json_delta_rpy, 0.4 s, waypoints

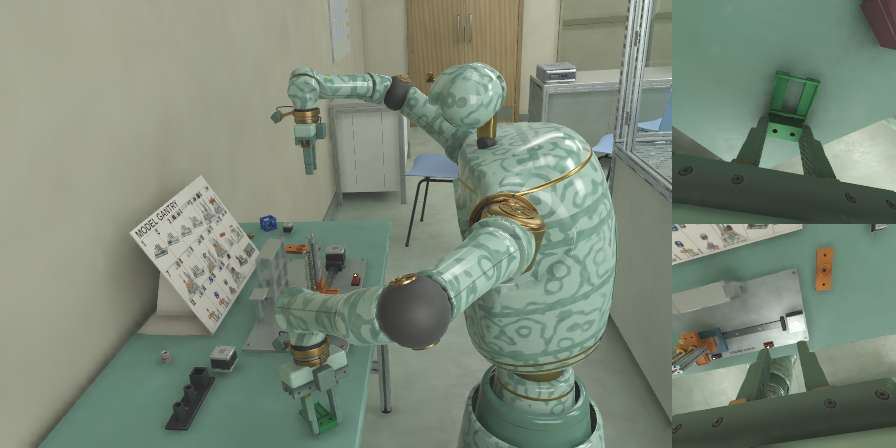R 541 -241 299, 1 1 -100, 0 -100 -1, 33. L 426 365 11, -13 15 -98, -76 -65 0, 37. Base. Camera 234 1140 704, 17 -91 -37, -99 -15 -8

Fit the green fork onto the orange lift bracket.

{"right": {"position": {"x": 0.0, "y": 0.1, "z": 0.0}}, "left": {"position": {"x": 2.5, "y": -17.1, "z": 31.4}, "rotation": {"roll": 0.5, "pitch": -0.1, "yaw": 3.4}, "grip": 0.25}}
